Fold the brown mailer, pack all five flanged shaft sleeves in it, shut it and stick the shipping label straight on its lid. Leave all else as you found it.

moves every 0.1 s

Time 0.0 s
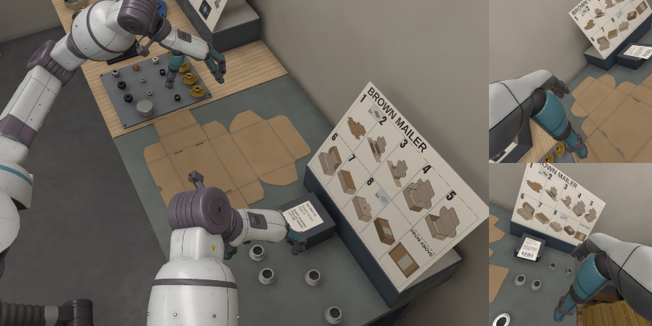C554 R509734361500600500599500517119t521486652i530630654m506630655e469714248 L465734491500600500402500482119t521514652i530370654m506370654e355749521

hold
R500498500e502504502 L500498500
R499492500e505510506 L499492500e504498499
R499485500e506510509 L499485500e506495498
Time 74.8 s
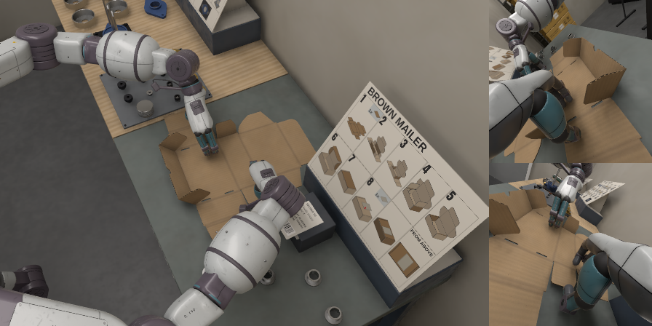C554 R511797438497599517480483596032t523521635i524593635m509555593e453756319 L468796487511599504460501591061t520484653i529401654m506404654e346740532

R497485512 Lt501494500
R495485516
R494488519t501503498 Lt501495500
R494492520t502502499 Li501502500
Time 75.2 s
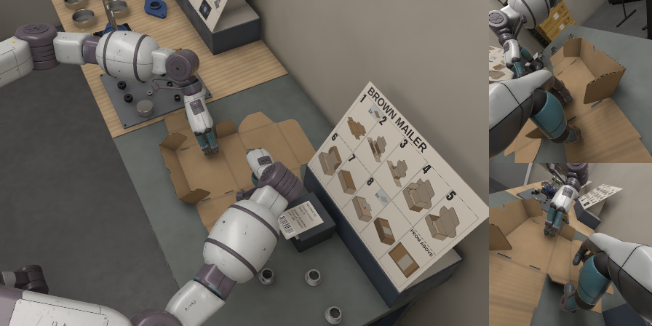C554 R508789444497598517480483596028t524525632i524593635m509555593e455753322 L468796487512599504460501591061t520483653i529400654m506403654e346740532

R495495518
R499493510
R504489499t500499501e503491496
R511499484t499498501
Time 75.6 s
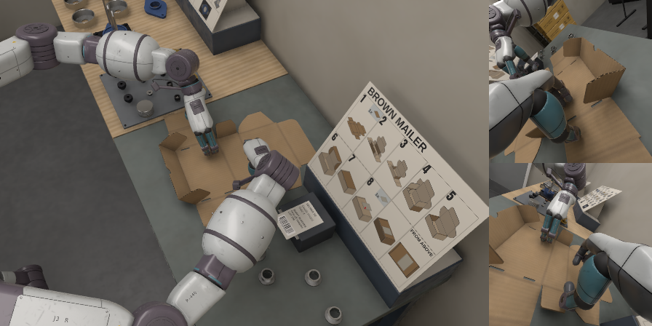C554 R507784447497599517480483597027t525526632i524593635m509555593e456750323 L468796487512599504459501591061t520482653i529399654m506403654e346740532

R516520471
R515537472
R511540483
R505534497
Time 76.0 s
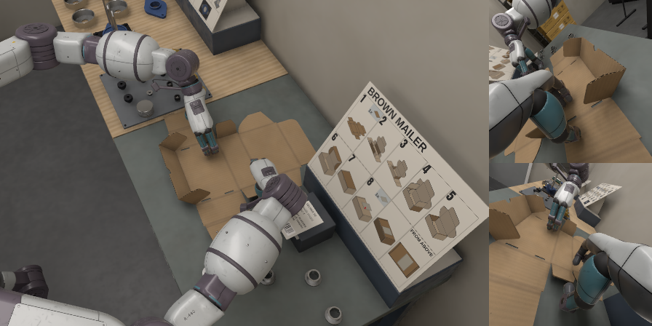C554 R512795436497598517480482596029t524524633i524593635m509555593e453755317 L468796487512599504459501591061t520483653i529400654m506403654e346740532

R501524506 Lt501494500i500504501
R497513514e500502507
R494508520 Li500504501
R494497520
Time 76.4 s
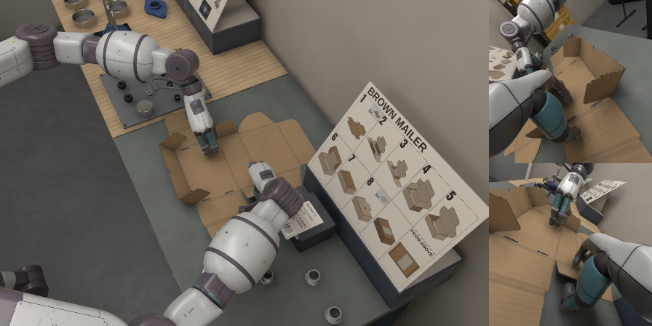C554 R510801441497598517480482596029t524524633i524593635m509555593e452757320 L468796487512599504460501591061t520483653i529400654m506403654e346740532

R496486516
R496480517
R493483522 Lt501495500i501503500
R491489526
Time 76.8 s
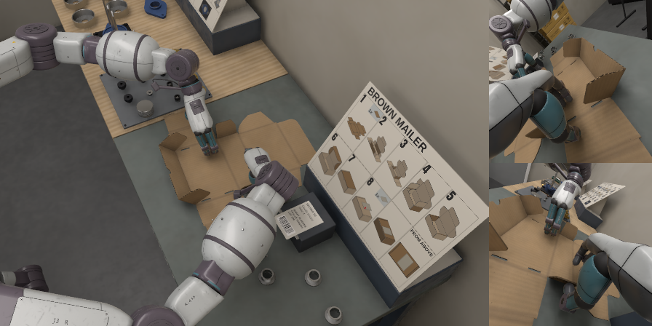C554 R507793448497598517480483596029t524524633i524593635m509555593e454755325 L468796487512599504460501591061t520483653i529400654m506403654e346740532

R491496528
R491505528e501499518
R492512527e500501518
R493516523
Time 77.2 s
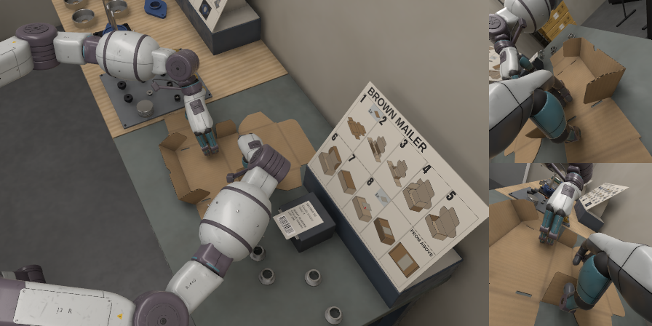C554 R502793460497599517480483596030t524524633i524593635m509555593e454754333 L468796487512599504459501591061t520483653i529400654m506403654e346740532

R496518517
R498517511
R500514507i500499500 Lt501496500
R504501499t500504500i501496500
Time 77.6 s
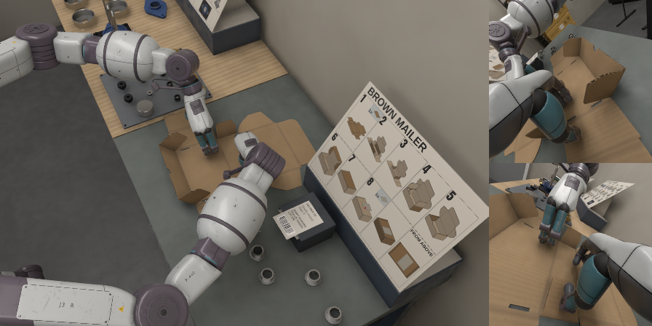C554 R500799465497598517480483596029t524524633i524593635m509555593e453757337 L468796487512599504459501591061t520483653i529400654m506403654e346740532

R507484491t500507500i501492500
R512478480t500510500i501490500
R516485471t500510500i501489500e505490477
R520497470497497498500t500508500i501490500
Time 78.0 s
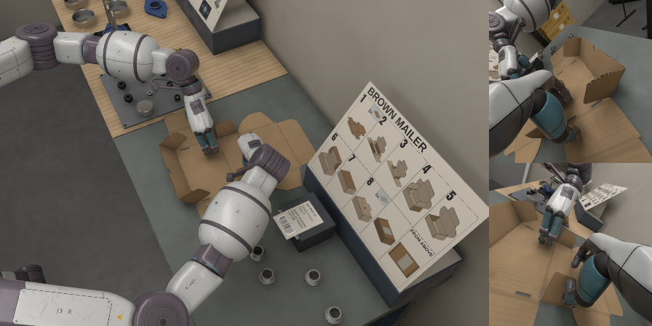C554 R504791456497598517480483596014t524533633i526582635m509555593e455754329 L468796487512599504459501591061t520483653i529400654m506403654e346740532

R523506474493493494500t500505500i501495500
R518513484493493491500t499505500i500497500 Lt501495500
R509517494495495489500t500496499i501497499m500500499 Lt501494500i500504501
R503515500496497491500t500495500i500500501m499500500
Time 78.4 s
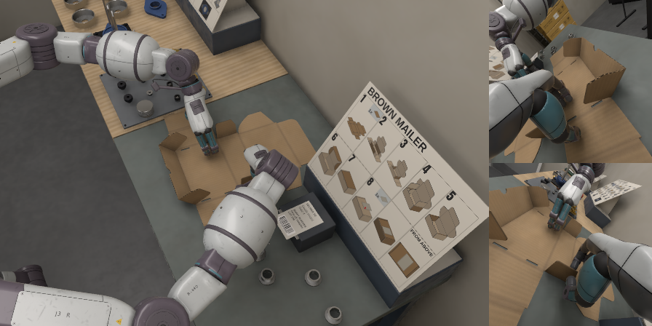C554 R510794447509599509470494595006t524539633i527576635m509555593e456751327 L468796487512599504459501591061t520483653i529400654m506403654e346740532

R503508501498499496500t500498500i500500501
Rt500503501m500500501 Li501503500
Ri500499500
Rt500505500i500496500 Lt501495500
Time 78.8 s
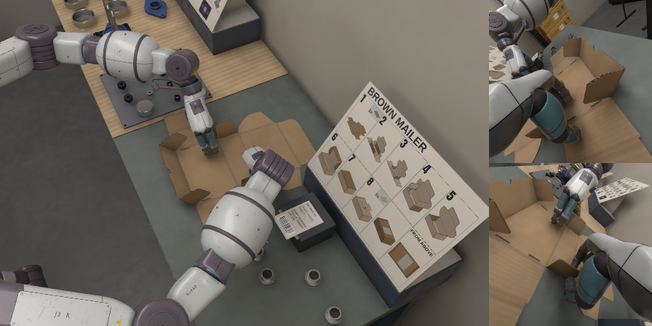C554 R510795447512599508469496595007t524538633i527576636m508555593e456751326 L468796487512599504460501591061t520483653i529400654m506403654e346740532

Rt500505500i501494500
R502503502
Rt500504500i501494500
Rt500503500i501494500
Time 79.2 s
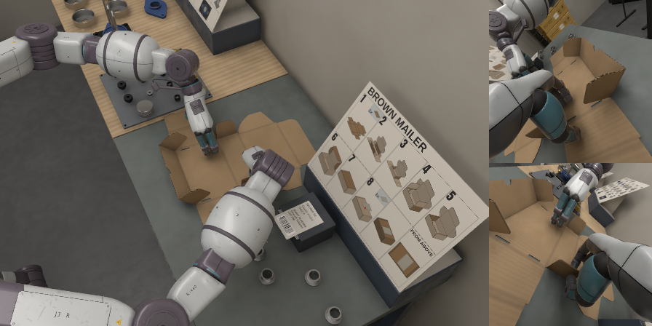C554 R510795447512599508469496595000t524543634i528570636m509555593e456751326 L468796487512599504459501591061t520483653i529400654m506403654e346740532

Rt500503500i500495500
Rt500504500
Rt500503498i500496498m500500499
Rt501510494i502490493m500500496
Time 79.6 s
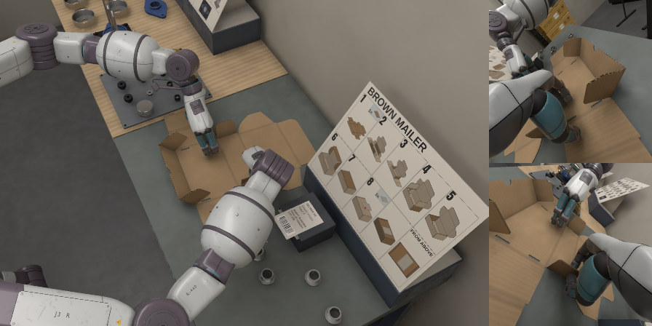C554 R510795447512599508469496595000t524545634i528566636m509555593e456751326 L468796487512599504459501591061t520483653i529400654m506403654e346740532

Rt503516490i504483488
Rt502517490i504482487m500500496
Rt502518491i504481488m500500496 Lt501496500
Rt502517491m500500496
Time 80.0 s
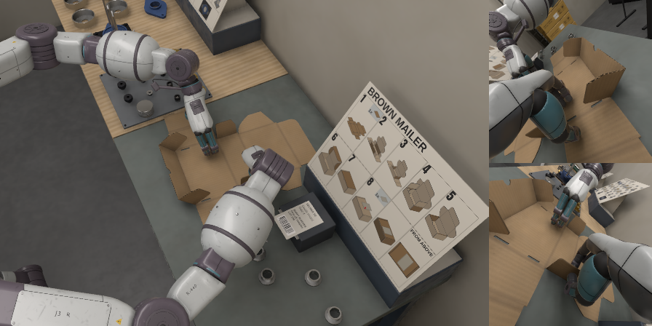C554 R510795447512599508469496595000t524547632i528565636m509555588e456751327 L468796487512599504459501591061t520482652i529399654m506403654e346740532

Ri504481487m500500496
Rm500500496
hold
Rt502516491i504481487m500500496
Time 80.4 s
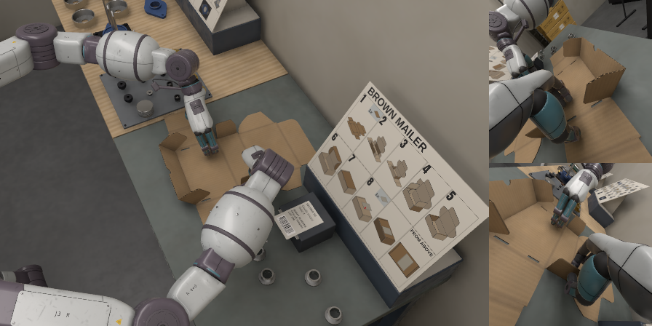C554 R510795447512599508469496595000t524548633i528566636m509555583e456751327 L468796487512599504459501591061t520483652i529399654m506403654e346740532

R501501499500500497500t501512494i503484490m500500496
R497497498502500492500t501510495i502487492
R493493496504501491500t501508496i502488493m500501498
R489491495504502492500t501506496i501490493
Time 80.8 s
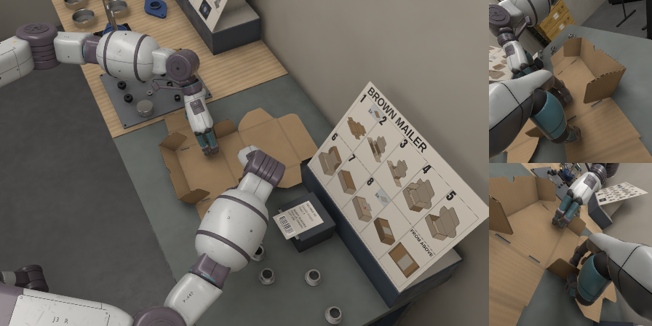C554 R508793447521597511469496595000t525547633i531565636m509555579e455752321 L468796487512599504460501591061t520483652i530399654m506403654e346740532

R486491495504502493500t500506497i498491494e497499473
R484492495504501495500t500505497e497499475
R483494494503501497500i500492495
R483497494503501498500
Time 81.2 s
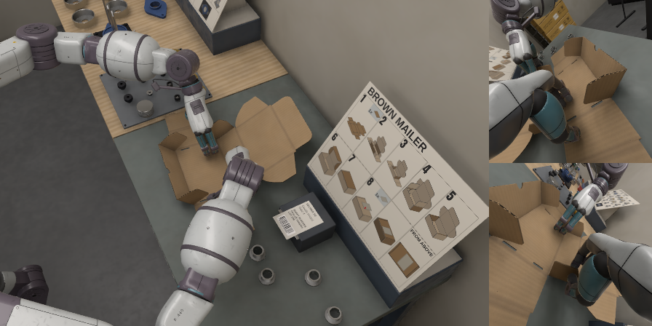C554 R502789444530594515472493596000t523546633i528565636m509556579e453752310 L468796487512599504460501592061t520483652i530399654m506403654e346740532

R483500495503501499500
R484503495502501499500
R486506496502502499500t502505498i501493495
R488508497503503499500
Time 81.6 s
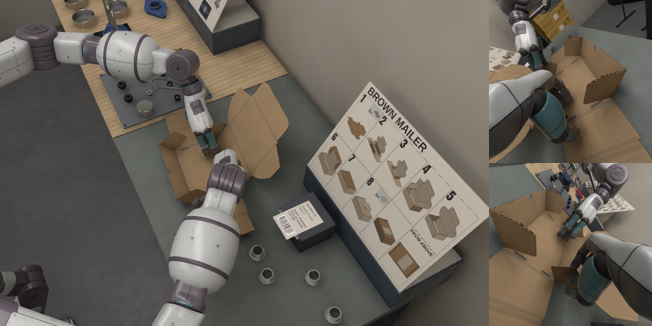C554 R495789442533592519474490596000t523546633i528564636m509556579e451754303 L468796487512599504460501592061t520483652i530399654m506403654e346740532

R489510497502503500500
R491511497502503501500
R494514498501503501500t503505498
R496518498
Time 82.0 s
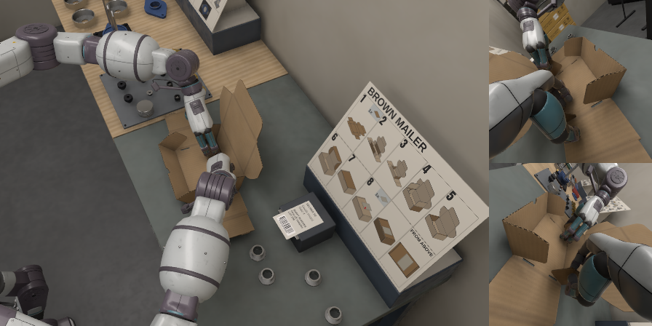C554 R490791440534592520478487597000t523546632i528564635m509556579e448757299 L468796487512599504460501592061t519483652i530399654m506403654e346740532

R499517499
Li500503501
hold
hold
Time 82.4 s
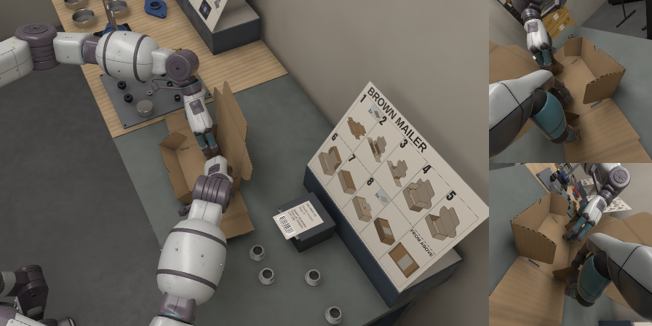C554 R489792440535592520478487597000t524546632i528564635m509556579e447758298 L467796487512599503460502592061t519482652i530399654m506403654e346740532

Rt502507498i501492496m500500501 L500508503501501502500
R504509501500500500500t503513495i503487493m500500502 L499497503501502502500e499491503
R501506500502500496500t504517492i504483489m500500501 L498494505i501504500e498491504
R497503499503500493500e496501490 L497495508501501500500t501495500i500504500m500503500
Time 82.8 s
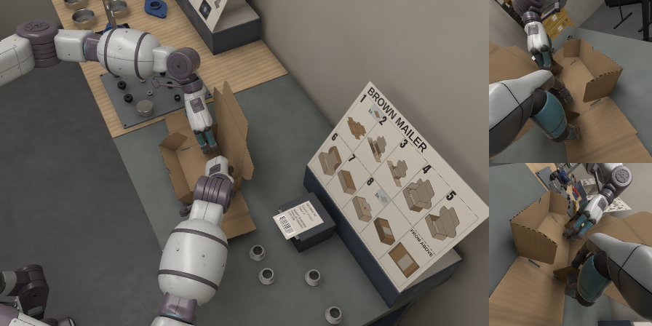C554 R490793440537591521478486597000t524546632i528564635m509556580e447758297 L467795488511599504461501592056t521479653i530402654m506403654e346738533

R496502499502500495500t504518491i504482488m500500499 L497500506t501485498i500510499m500506499
L499502504t500501500i500501500m500500501
L499504502t500501501i500502500m500502500
L500503501t500502502i500502501m500504501
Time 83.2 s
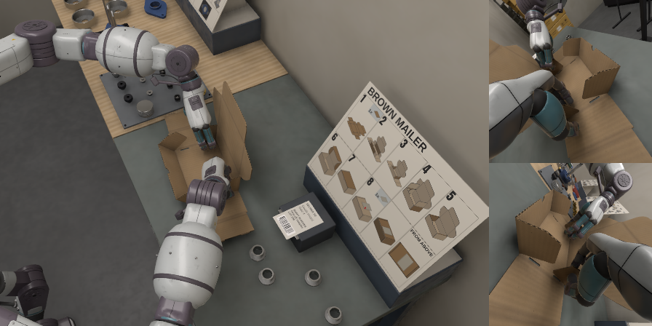C554 R489793440540589523478486596000t524546633i528564635m509556579e446758295 L466795490511599504462500593049t521475652i530406654m506406654e345738533

Lt500498501
Lt500496500i500505500m500505500
L500502500t500495500i500506500m500505500
Li500506500m500505500
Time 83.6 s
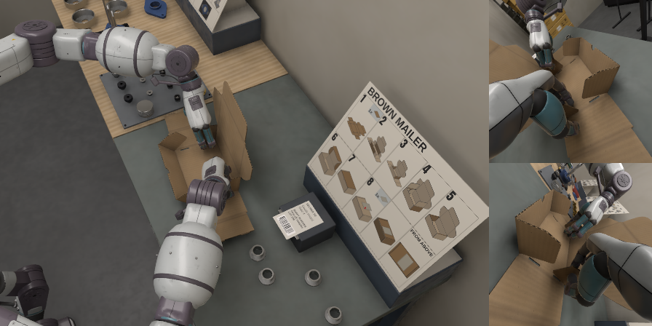C554 R489793440540589523478486596000t524546633i528564635m509556579e446758295 L466795490511599504462500593039t522471653i530412655m506412655e345738533

Lt500496500i500505500m500505500
Lt500496500i500506500m500505500
R500500500 L500500500t500496500i500506500m500505500
Lt500495500i500506500m500505500
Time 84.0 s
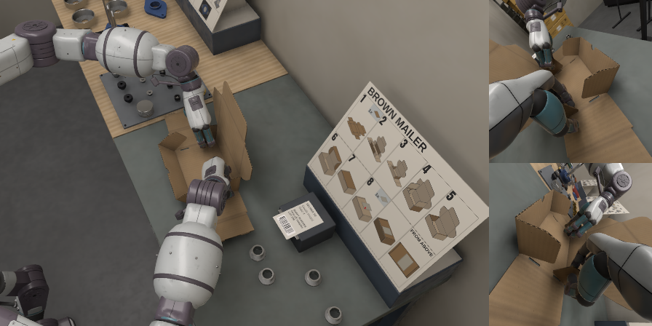C554 R489793440540589523478486596000t524546633i528564635m509556579e446758295 L466795490511599504462500593027t522467653i530420655m506419655e345738533

Lt500495500i500506500m500505500
Lt500495500i500506500m500505500
L500501500t500495500i500506500m500505500
Lt499495500i500506500m500505500
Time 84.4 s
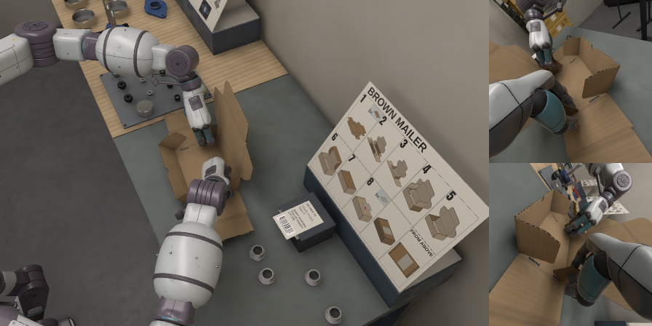C554 R489793440540589523478486596000t524546633i528564635m509556579e446758295 L466795490511599504462500593014t522461653i530427655m506425655e345738533

Lt499495500i500506500m500505500
Lt500495500i500507500m500505500
Lt500495500m500506500
Lt500495500m500506500
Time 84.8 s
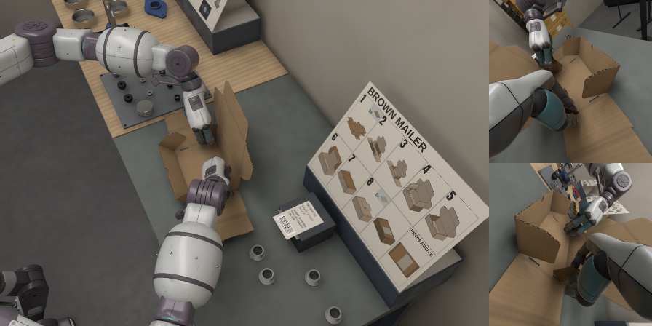C554 R489793440540589523478486596000t524546633i528564635m509556579e446758295 L466795490511599504462500593003t521455654i530434655m506430655e345738533

R500501500 Lt501491497i500507497m500503498
R499502499 L499501499t502479492i499514494m500506496
R498503499 L498501498501500499500t504469486i499520490m500510493
Lt504469486i499520490m500511494
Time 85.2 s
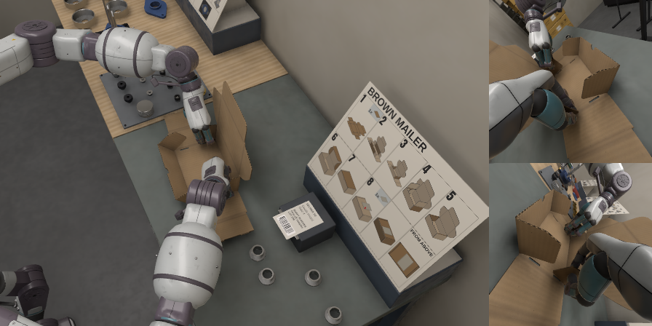C554 R488793440540589523477486596000t524546633i528564635m509556579e446758295 L466795490511599505462500593000t521453653i529436654m506432654e345738533

Li499521490
L500501500m501511495
hold
hold
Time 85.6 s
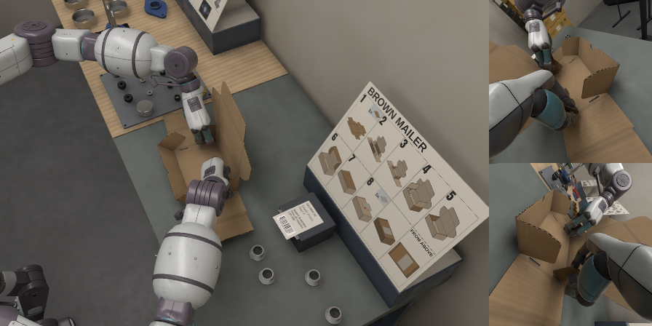C554 R488793440540589523477486596000t524546633i528564635m509556579e446758295 L465795489512599505462500593000t522452653i532437654m506432654e344738533

L500501500
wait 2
L501501500
hold
L500502501
L500502500
L500503500
L501508499
L501518499
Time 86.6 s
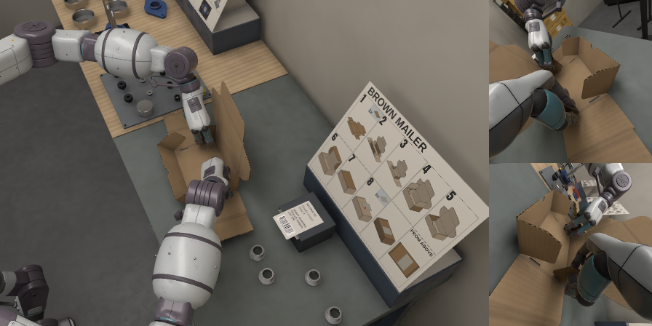C554 R488793440541589523477486596000t524546633i528564635m509556579e446758295 L466796489512599505462500593000t522453653i532438654m506433654e344739533

Rt502509496i502491495 L500522500
Rt500500499i500499500 L500522501500500501500
R502502501t500499500i499500500
Rt500499500i499501500
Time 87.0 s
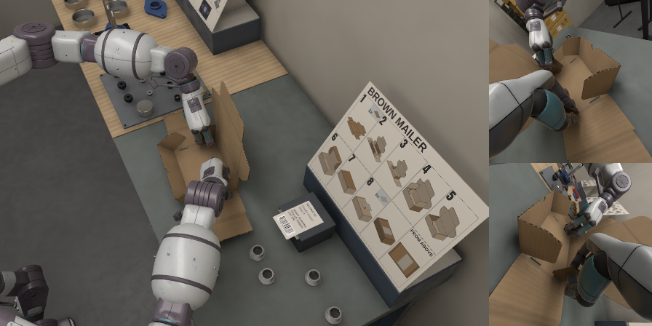C554 R488793439541588523477486596000t523545633i528565636m509556579e446758295 L466796489512599504462501592000t522454653i531439654m506434654e345740532

Rt500499500i499501500
Rt500499500i500502500
Rt500495500i499505500m500500501
Rt501490500i499513499m500499506
Rt501489500i499513499m500498509
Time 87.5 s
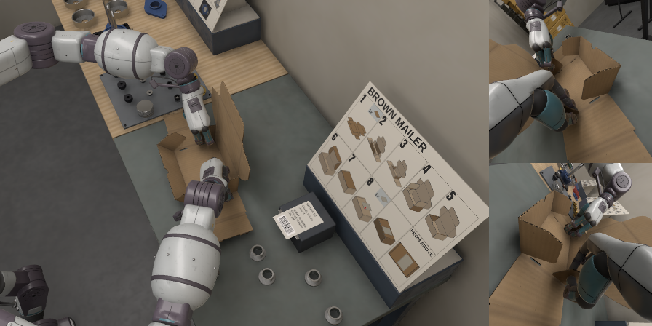C554 R488793439541588523477486596006t524538633i527574635m509555582e446758295 L466796489512599504462501592000t522454653i531439654m506434654e345740532

Rt501492501i499510500m500498509
Rt500498500i499504500m500498507
Rt500501500m500499507
Rt500503500m500501506
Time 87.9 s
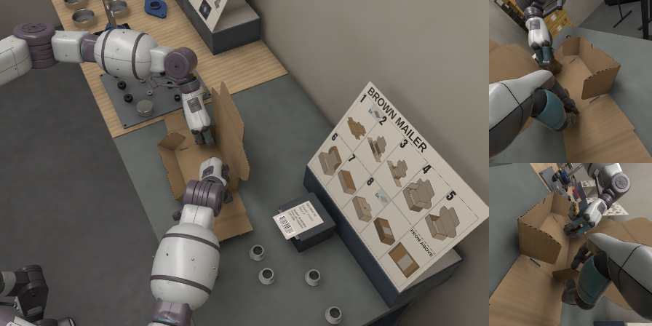C554 R487792439541588523477485596012t524534633i526581635m509552588e446758295 L466796489512599504462501592000t522454653i531439654m506434654e345740532

R504505502t500502500m500501507
R504505502m499502508
R504505502m499502508
R504499502m499503507
